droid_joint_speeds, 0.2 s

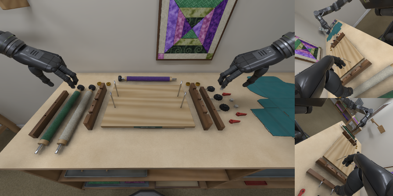R joints 103 65 -68 86 121 -91 -64, 486 -328 205, 18 0 -98, 1 100 0, 70, tips 15 4 124, 24 89 125, 7 89 125, -10 40 66, -21 39 60. L joints 100 64 -64 86 119 -93 -63, 488 322 205, 18 0 -98, 1 100 0, 70, tips 15 -4 125, 24 -89 126, 6 -89 126, -10 -40 66, -21 -39 59. Torso joints 195. Base. Head 0 36. Camera 151 0 462, 71 0 -70, 0 -100 0

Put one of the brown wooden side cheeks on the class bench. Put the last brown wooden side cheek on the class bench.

[0.05, 0.07, 0.06, -0.01, 0.04, -0.13, -0.01, 0.27, 0.000, 0.000, 0.000, 0.000, 0.000, 0.000, 0.000, 0.000, 0.000, 0.000, 0.000, 0.000, 0.000, 0.000, 0.000, 0.05, 0.07, 0.05, 0.00, 0.04, -0.11, 0.01, 0.27, 0.000, 0.000, 0.000, 0.000, 0.000, 0.000, 0.000, 0.000, 0.000, 0.000, 0.000, 0.000, 0.000, 0.000, 0.000, 0.000, 0.000, 0.000, 0.00, 0.00, 0.00]
